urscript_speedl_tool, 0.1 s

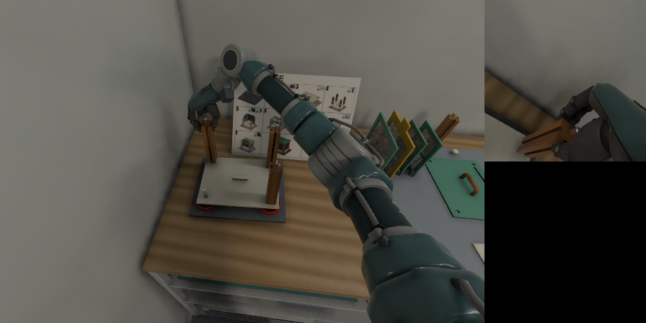R -109 447 526, 1 100 1, -100 1 9, 18, tips 15 28 124, 23 61 125, 6 61 125, -10 43 56, -22 42 51. Base. Head -9 49. Camera 657, 0 75 66, 100 0 0

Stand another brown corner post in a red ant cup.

speedl(in_tool([-0.002, 0.000, 0.030, 0.00, 0.00, 0.00]), a=5)
rq_move(246)
set_thumb([0.000, 0.000, 0.000])
set_index([0.000, 0.000, 0.000])
set_middle([0.000, 0.000, 0.000])
set_ring([0.000, 0.000, 0.000])
set_little([0.000, 0.000, 0.000])
set_base([0.000, 0.000, 0.00])
set_head([0.00, 0.00])
